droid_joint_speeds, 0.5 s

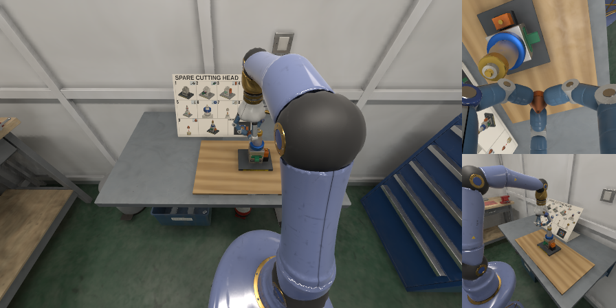R joints -25 15 -21 91 6 75 -126, 493 57 202, 0 0 -100, -62 79 0, 13, tips 0 -15 132, 12 7 132, -12 6 132. Torso joints 505. Base. Camera 18 147 646, 66 -3 -75, -5 -100 0

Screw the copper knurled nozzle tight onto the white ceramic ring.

[0.39, 0.16, 0.22, -0.27, -0.01, 0.09, -1.49, 1.00, 0.000, 0.000, 0.000, 0.000, 0.000, 0.000, 0.000, 0.000, 0.000, 0.001, 0.000, 0.000, 0.000]
